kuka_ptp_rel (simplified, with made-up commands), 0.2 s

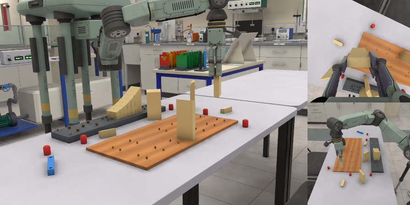R joints 43 115 -83 87 -66 98 27, 757 38 938, 1 -1 -100, 34 -94 1, 53. Torso joints 549. Base. Camera 1316 -994 1081, -63 75 -22, 77 64 -4

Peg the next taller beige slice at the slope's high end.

PTP_REL {A1 6.50, A2 -0.10, A3 4.81, A4 9.19, A5 1.32, A6 0.60, A7 21.38}
GRIP(40.4)
